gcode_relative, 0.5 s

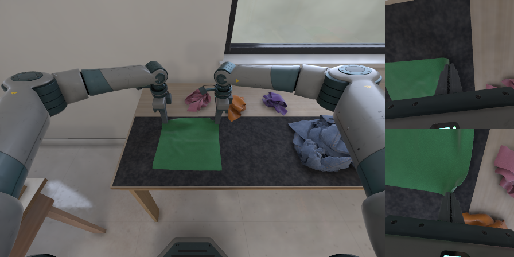R 684 -122 56, 4 0 -100, 100 -1 4, 2. L 685 137 58, 4 0 -100, 100 -1 4, 2. Base. Head 0 49. Camera 135 0 630, 66 0 -76, 0 -100 0

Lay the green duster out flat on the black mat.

T1 G91 G1 X-47.4 Y4.5 Z42.6 A0.0 B-2.9 C-0.4 S2.3
T2 G91 G1 X-47.9 Y4.8 Z40.4 A0.1 B-2.8 C-0.5 S0.0
